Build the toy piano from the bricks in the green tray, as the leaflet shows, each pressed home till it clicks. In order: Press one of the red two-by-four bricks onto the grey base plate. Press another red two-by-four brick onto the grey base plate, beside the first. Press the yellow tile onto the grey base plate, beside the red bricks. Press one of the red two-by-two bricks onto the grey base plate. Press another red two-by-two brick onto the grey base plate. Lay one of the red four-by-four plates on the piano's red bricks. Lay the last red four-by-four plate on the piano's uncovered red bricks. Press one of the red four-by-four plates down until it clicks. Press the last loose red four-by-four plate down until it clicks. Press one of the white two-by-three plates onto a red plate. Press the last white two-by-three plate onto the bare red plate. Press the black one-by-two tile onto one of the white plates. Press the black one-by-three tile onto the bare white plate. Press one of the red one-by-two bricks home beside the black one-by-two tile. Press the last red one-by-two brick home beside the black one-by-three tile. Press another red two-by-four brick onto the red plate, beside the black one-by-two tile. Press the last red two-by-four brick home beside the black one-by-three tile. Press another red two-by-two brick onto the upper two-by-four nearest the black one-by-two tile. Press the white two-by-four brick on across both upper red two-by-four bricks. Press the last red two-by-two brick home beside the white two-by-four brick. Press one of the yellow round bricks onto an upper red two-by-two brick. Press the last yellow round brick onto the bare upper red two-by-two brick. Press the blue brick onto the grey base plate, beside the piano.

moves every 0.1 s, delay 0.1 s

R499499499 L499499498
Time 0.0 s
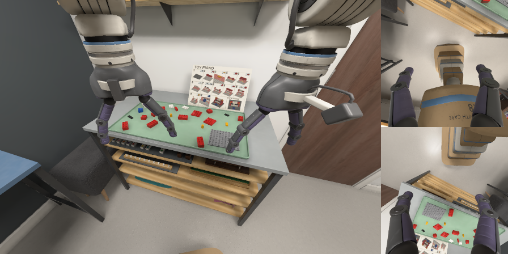C538 R541545299500600500401500484126t500426646i500574647e592478278 L472542302500600500599500516126t500575646i500426647e437477260 E491538

R499497499 L499497498
R499491498e499493500 L499491498e501492499
R499484498e499485500 L499484498e501484498
R499478498e499480500 L499479498e502479497
R499473498e497477498 L499474499e505477495
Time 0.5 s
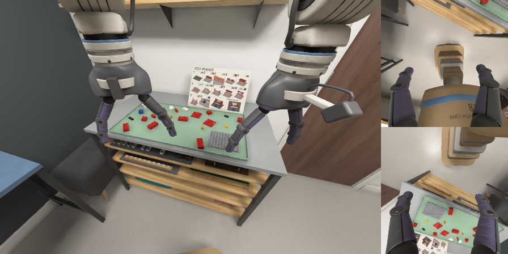C538 R541544299500600500401500484126t500426646i500574647e591478278 L472541302500600500599500517126t500575646i500426647e438476259 E491538

R500473498e497477497 L499473499e506477495
R499476499e498478499 L499476499e503478497
R499477499e498479500 L499478499e502479498
R499478499e498479500 L499478499e501479499
R499479499e499480501 L500479498e501479499
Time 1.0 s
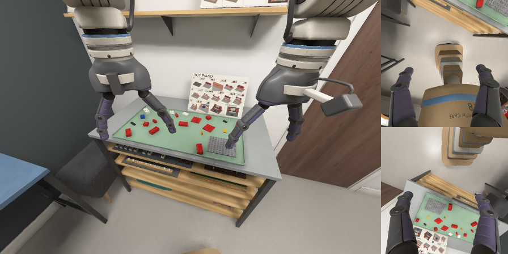C538 R541543300500600500401500484126t500426646i500574647e590478278 L472540304500600500599500516126t500575646i500426647e439476257 E491538

R499479498e499480501 L499479498e501479499
R499478498e499480500 L499479498e501479499
R499479498e499480501 L499479498e500479499
R499479499e499480501 L499479499e500478499
R499482499e500481503 L499482499e498479501
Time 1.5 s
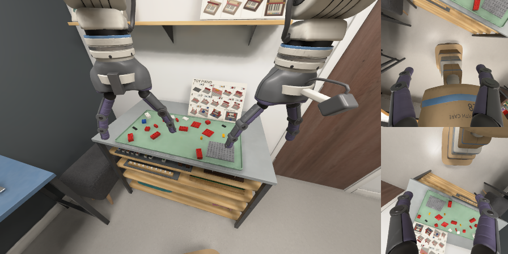C538 R540543301500600500401500484126t500426646i500574647e590477279 L472540304500600500599500517126t500575646i500426647e439475257 E491538

R499489499e501487504 L499489499e497485502
Le498493501
hold
R500498498 L499498498
hold
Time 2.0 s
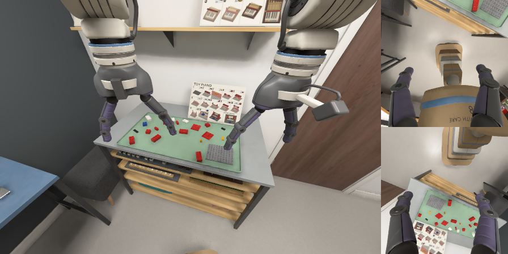C538 R540545301500600500401500484126t500426646i500574647e591478280 L472542305500600500599500517126t500575646i500426647e438475257 E491538

hold
B500500499
B501501495
B503504487
B505506478
B506507470
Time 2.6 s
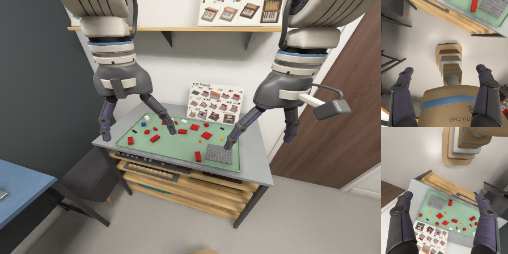C538 R540545301500600500401500484126t500426646i500574647e590478279 L472542305500600500599500516126t500575646i500426647e438475258 E491538

B508509463
B510512455
B512514447
B513514442
B514516436
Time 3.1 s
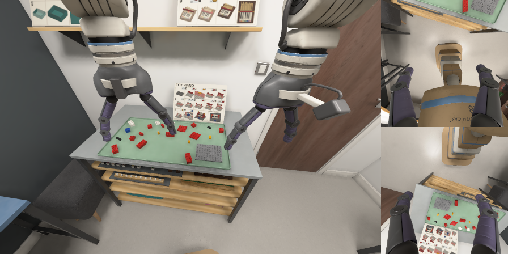C538 R540545301500600500401500484126t500426646i500574647e591478280 L472542305500600500599500517126t500575646i500426647e438475257 E491538

B516518430
B517518427
B517518423
B518519420
B519520419
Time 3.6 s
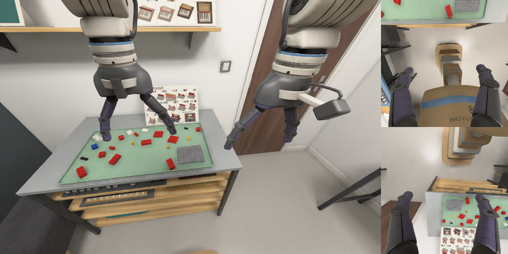C538 R541545301500600500401500484126t500426646i500574647e591478278 L472542305500600500599500517126t500575646i500426647e438475260 E491538

B519521417
B519521417
B519520419
B519520419
B517519423
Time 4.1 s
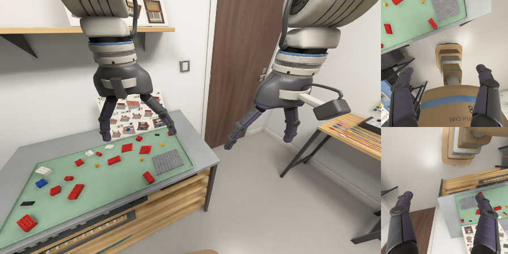C538 R541545301500600500401500484126t500426646i500574647e591478278 L472542305500600500599500516126t500575646i500426647e438475260 E491538

B517518426
B516517428
B514516436
B514515440
B512513446
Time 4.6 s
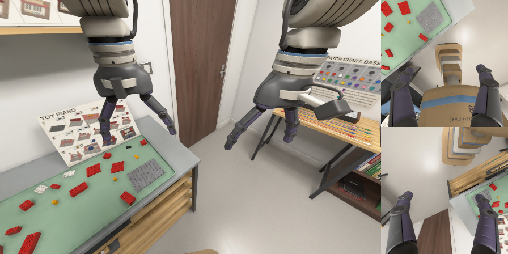C538 R541545301500600500401500484126t500426646i500574647e591478278 L472542305500600500599500516126t500575646i500426647e438475259 E491538

B510512453
B509510461
B507508468
B505506477
B503504485
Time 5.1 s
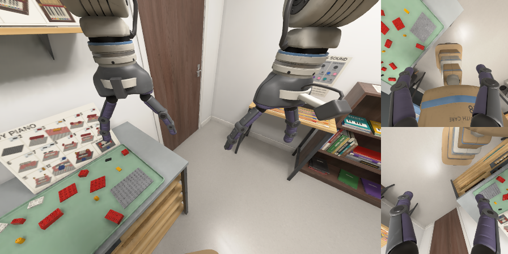C538 R541545301500600500401500484126t500426646i500574647e591478279 L472542304500600500599500516126t500575646i500426647e438475257 E491538

B502502492
hold
hold
hold
hold
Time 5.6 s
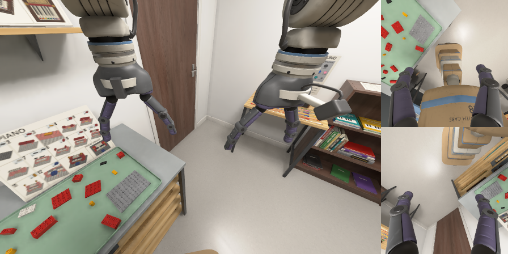C538 R541545301500600500401500484126t500426646i500574647e591478279 L472542305500600500599500517126t500575646i500426647e438475257 E491538

E512501
E536504
E568508
E601512
E626514
E640516
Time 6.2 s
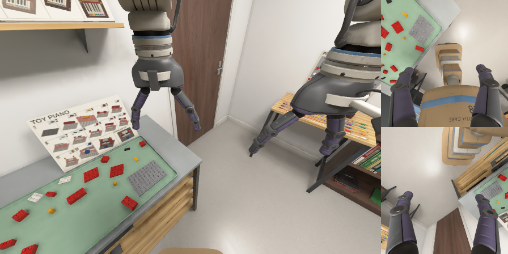C540 R561544286500600500401500515126t500426646i500574647e602477251 L497541310500600500599500486126t500575646i500426647e450474275 E509540

E645516
E637516
E618514
E588510
E552506
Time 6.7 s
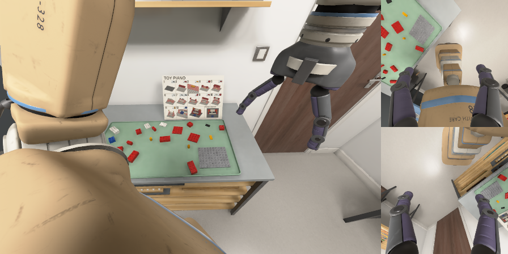C545 R585542234500600500436500576126t500426646i500574647e592475180 L553540294500600500565500424126t500575646i500426647e494472299 E550545

hold
hold
hold
hold
hold
hold
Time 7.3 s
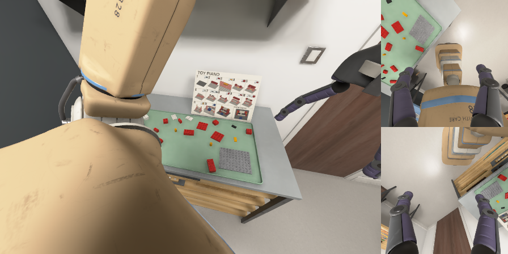C545 R585542223500600500446500584126t500426646i500574647e585475169 L561539288500600500554500416126t500575646i500426647e503472300 E558546

hold
L498499501500499500500
L498500504498497500500
L499501507497495499500
L500502512495492499500
L499504516494489499500
L499506520492486500500
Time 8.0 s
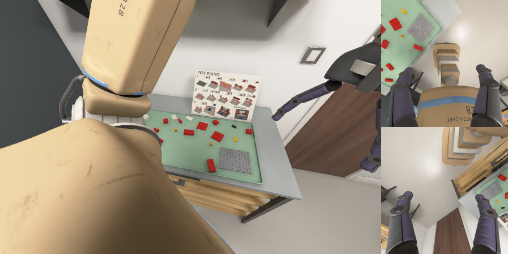C545 R585542223500600500446500584126t500426646i500574647e585475169 L561540291501600494562495422126t500575646i500426647e503474308 E558546

L499509523490483500500e496510534
L498512527489480500500
L496515531488477501500
L495519534487474502500
L493525537486471504500
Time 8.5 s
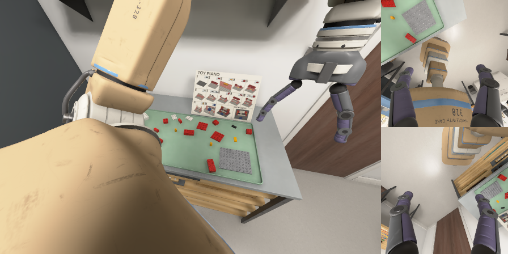C545 R585542223500600500446500584126t500426646i500574647e585475168 L561549307506596473589482458126t500575646i500426647e498483330 E558546

L489530539485468505500e480533546
L485535539485466507500e474536544
L480540540484463509500
L474544540484461511500
L468548539484459512500
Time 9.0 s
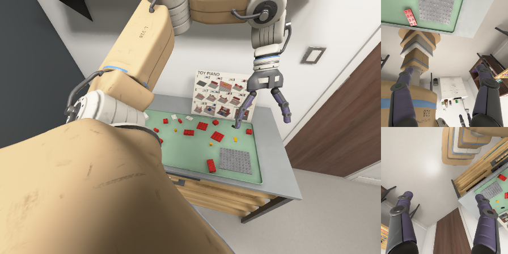C545 R585542223500600500446500584126t500426646i500574647e585475168 L554567326516587454598491519126t500575646i500426647e483504354 E558546

L462551537484457514500
L454554534484456516500
L448553529485456517500
L441553525485454519500
L435550521486454520500
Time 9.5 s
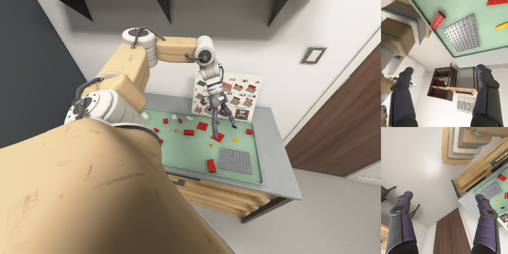C545 R585542223500600500446500584126t500426646i500574647e585475168 L527599346535579450541535584126t500575646i500426647e451528360 E558546

L430545516487455520500
L426541511488455521500
L423536506489456521500
L420530502491457521500e447502467
L421522498493459520500e453493464
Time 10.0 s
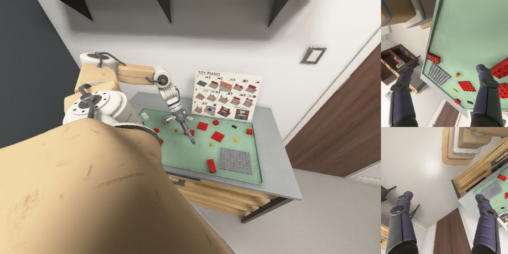C545 R585542223500600500446500584126t500426646i500574647e586475168 L490620352541583463459553574126t500575646i500426647e419536346 E558546

L422515495494461519500e459487462
L424510492495462519500e466483462
L428505492497463519500e473482463
L430500494499464519500e479480465
L430495496501464520500e484477467
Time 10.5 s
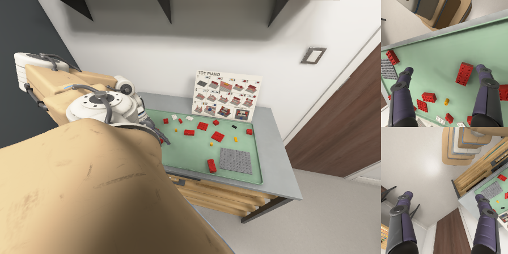C545 R585542223500600500446500584126t500426646i500574647e586475168 L449627350530594482407533517126t500575646i500426647e402527324 E558546

L437492499503466519500e489478472
L447490501503471516500e493482479
L457490502504476513500e497485486
L465490502504481511500
L474492501503486508500
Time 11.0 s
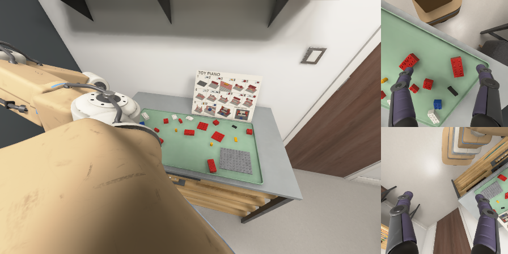C545 R585542224500600500446500584126t500426646i500574647e586475169 L418623351507600497407505464126t500575646i500426647e398517313 E558546

L484494500502491505500
L493496500501496503500
hold
hold
hold
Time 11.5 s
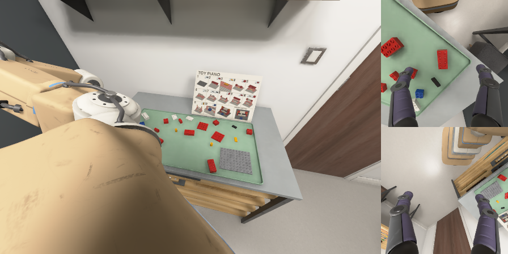C545 R585542223500600500446500584126t500426646i500574647e586475169 L412621351500600499411500454126t500575646i500426647e398516312 E558546

hold
hold
L500497498
hold
L500498498
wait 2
L500501499t500495500i500506500
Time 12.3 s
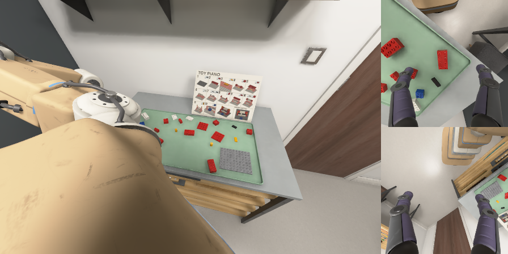C545 R585542224500600500446500584126t500426646i500574647e586475169 L412621351500600499411500454126t500574646i500426647e398516312 E558546

L500503499t500488500i500512500
L500506499501500500500t500488500i500512500
L500507498t500490500i500511500
L499507499t500493500i500511500
L499508499t500495500i500511500
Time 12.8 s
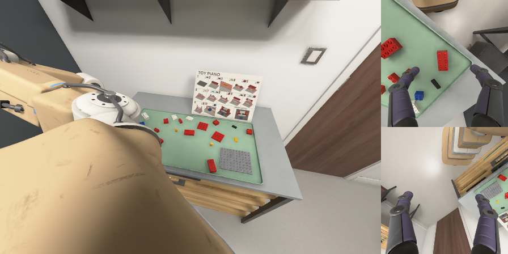C545 R585542224500600500446500584126t500426646i500574647e586475169 L412625351500600500411500454101t500560646i500442647e398518313 E558546

L500508499t500495500i500511500
L500507499t500494500i500511500
L500507499t500493500i500511500
L500507498t500492500i500511500
L500506499t500492500i500512500
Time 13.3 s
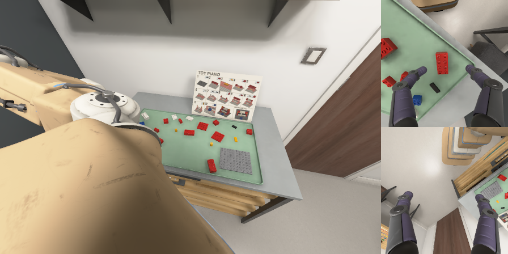C545 R585542223500600500446500584126t500426646i500574647e586475169 L412630351500600500411500454075t500550646i500458647e398521315 E558546

L500504499t500492500i500511500
L500502499t500492500i500505500
L500501498t500492500i500504500
Lt500489500
L500499499t500495499i500511498
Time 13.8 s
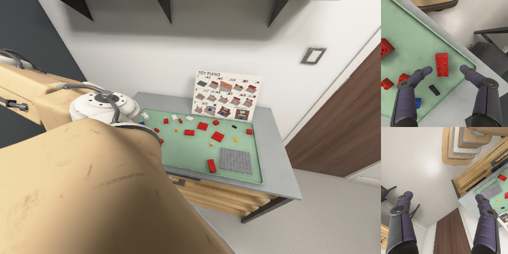C545 R585542223500600500446500584126t500426646i500574647e586475169 L412632351500600500411500454051t500535646i500468647e398522315 E558546

Lt500496500i500501500
Lt500494499i500508498
Lt500497500i500496500
L501501503501499500500i500497500
L502504506i500495501
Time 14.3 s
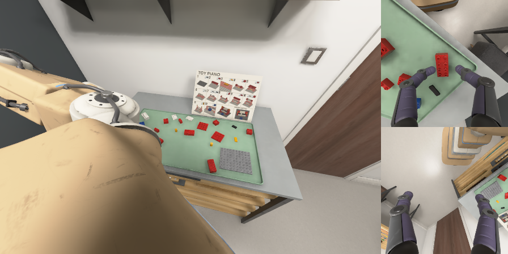C545 R585542224500600500446500584126t500426646i500574647e586475169 L413633352500600501412500453043t500531646i500471646e398523316 E558546

L501508505
L501512503
L501514501
L500514500
L500510499
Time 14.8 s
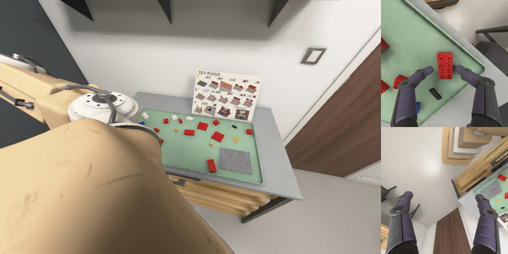C545 R585542223500600500446500584126t500426646i500574647e586475169 L413639354500600501412500453045t500531646i500469647e400527320 E558546

L500505498
hold
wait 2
Lt500495500i500505500
hold
Lt500495500i500505500
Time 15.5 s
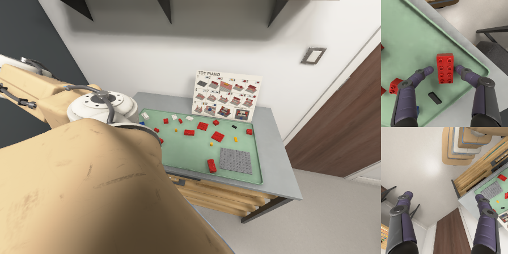C545 R585542223500600500446500584126t500426646i500574647e586475169 L413641354500600501412500453041t500529646i500471647e400528321 E558546

Lt500495500i500505500
Lt500495500i500505500
Lt500495500i500505500
Lt500495500i500505500
Lt500495500i500505500
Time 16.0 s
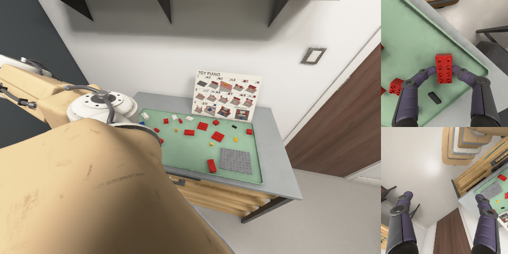C545 R585542223500600500446500584126t500426646i500574647e586475169 L413641354500600501412500453028t500522646i500477647e400528321 E558546

Lt500495500i500505500
L500499499t500494500i500506500
L500496499t500494500i500506500
L500491499t500498499i500507499
L500486499t500494498i500507498
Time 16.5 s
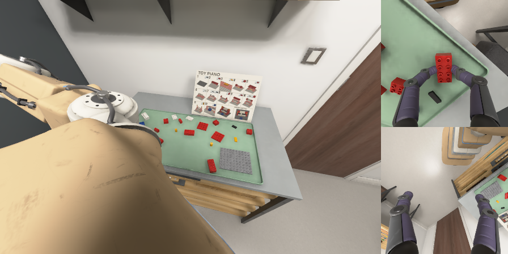C545 R585542224500600500446500584126t500426646i500574647e586475169 L413640354500600501412500453022t500519647i500480648e400527320 E558546

L500481498t500492497i500512496
L500483498t500487496i500516494
L499491498
hold
hold
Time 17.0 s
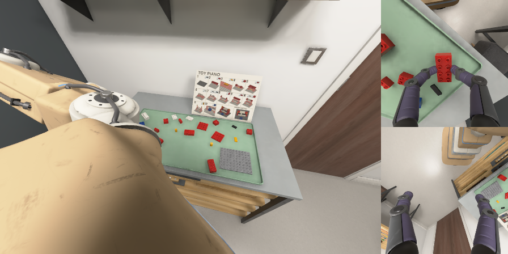C545 R585542224500600500446500584126t500426646i500574647e586475169 L413633354500600501412500453024t500519647i500479648e399523318 E558546

Li500518493
L500496499
L500492499
L500490499
L500491499
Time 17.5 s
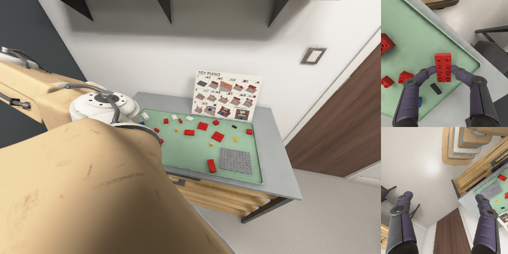C545 R585542223500600500446500584126t500426646i500574647e586475169 L413632354500600501412500453026t500520647i500477648e399522317 E558546

L500493499
hold
hold
hold
B501500495
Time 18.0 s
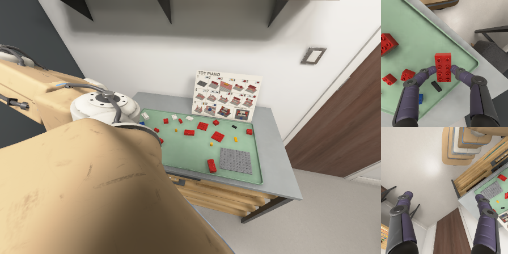C545 R585542223500600500446500584126t500426646i500574647e586475169 L413630354500600501412500453026t500520647i500477648e399521317 E558546

B502501483
B503502467
B505502452
B507502441
L501498499 B507503435
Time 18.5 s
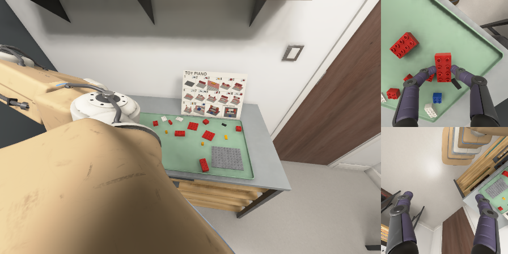C545 R585542223500600500446500584126t500426646i500574647e587475169 L413630354500600501412501453026t500520647i500477648e399521317 E558546

B507503436
B507503439
B505502449
B504501464
B502501482
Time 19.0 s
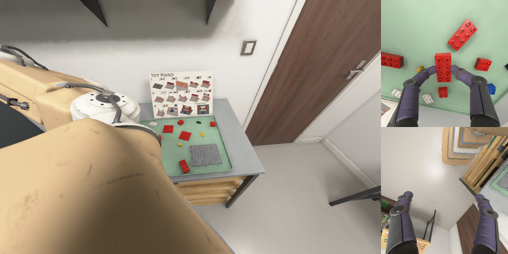C545 R585542223500600500446500584126t500426646i500574647e586475168 L413630354500600501412500453026t500520647i500477648e399521317 E558546

hold
hold
hold
hold
L514499498500507500500
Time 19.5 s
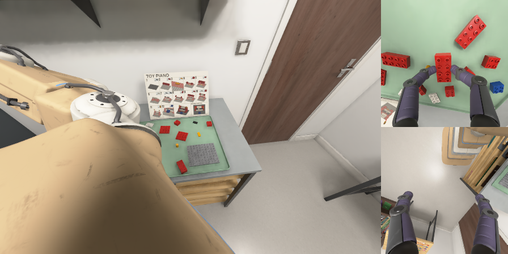C545 R585542223500600500446500584126t500426646i500574647e586475169 L413630354500600501412500453026t500520647i500477648e399521317 E558546

L528499498500515500500
L541499497500522500500
L550499497500526499500
L553499497500528499500
L554500497500528499500
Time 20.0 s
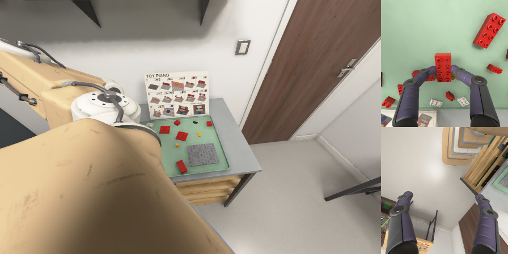C545 R585542223500600500446500584126t500426646i500574647e586475169 L435630353501600501400501492026t500520647i500477648e404522328 E558546

L554500496500528499500e520515531
L553499496500528499500
L553499497500528499500
L553500497500528500500
L552501497500528500500
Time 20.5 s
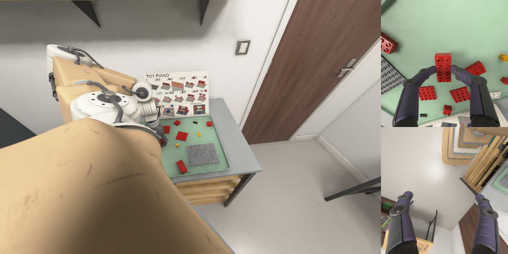C545 R585542223500600500446500584126t500426646i500574647e586475168 L467631352502600500413502548026t500520647i500477648e419531346 E558546

L553501497500528499500
L553501496500528499500
L552502496500528500500
L553503497501528500500
L551503497501528499500
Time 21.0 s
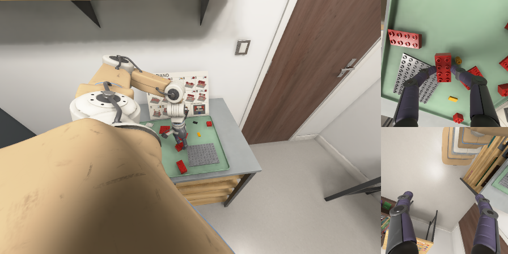C545 R585542223500600500446500584126t500426646i500574647e586475168 L493633351502600498445502584026t500520647i500477648e445541359 E558546

L540504497500527499500
L529505498500526500500e534506504
L518504498500521500500e524503502
L509503498500513499500e511501501
L503502499501506499500
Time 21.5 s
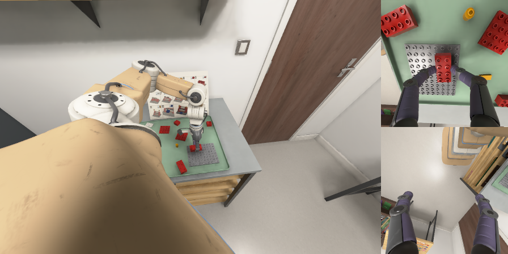C545 R585542223500600500446500584126t500426646i500574647e585475168 L508636351501600497484503599026t500520647i500477648e460544361 E558546

hold
hold
hold
L498499500500499500500
L496500502
L496500501
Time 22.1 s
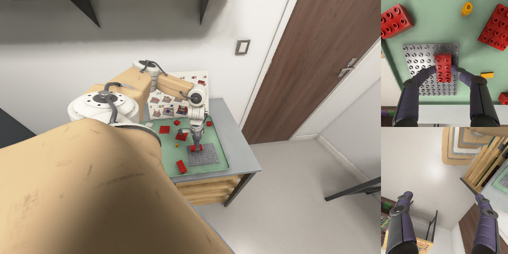C545 R585542223500600500446500584126t500426646i500574647e585475168 L507636352501600498485503599026t500520647i500477648e459544361 E558546

L498500500
L500501499
L500501498
L500501498
L500501499
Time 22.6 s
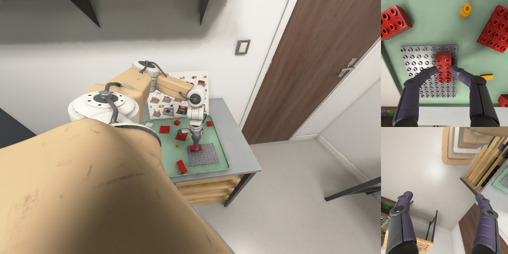C545 R585542223500600500446500584126t500426646i500574647e585475168 L507637352501600498485502599021t500518647i500480647e459544361 E558546

Li500516495
hold
hold
L499501499t500497498i500508498
Lt500504500i500498500
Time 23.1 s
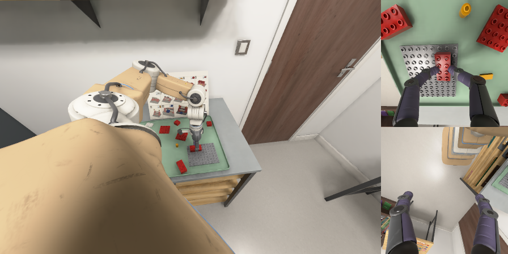C545 R585542223500600500446500584126t500426646i500574647e585475169 L507637352502600497485503599013t500513645i500483646e459544361 E558546

L499502499t500513502i500490501
L499500499t500516502i500488501
L498497500i500491501
L499492499t500506500i500496500
L500488497501500501500t500501500
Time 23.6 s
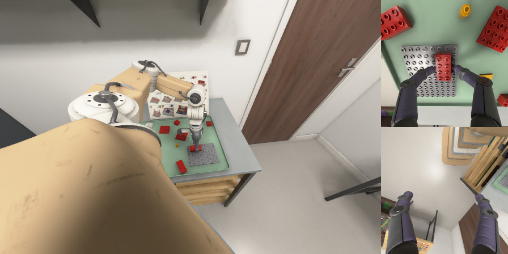C545 R585542223500600500446500584126t500426646i500574647e585475168 L507636352501600498484503599040t500529646i500472647e459544361 E558546

L502488494502500501500
L505492488502500501500t500499500
L508496483e517497501
L507499485e514496501
L505500489
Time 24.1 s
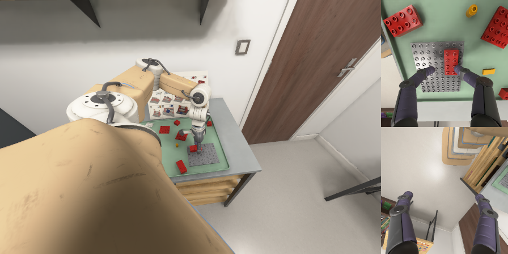C545 R585542223500600500446500584126t500426646i500574647e585475168 L510633347500600500484500599039t500528646i500472647e464542362 E558546

L502503493
L500505497
L499507499
L499508499
L499510498
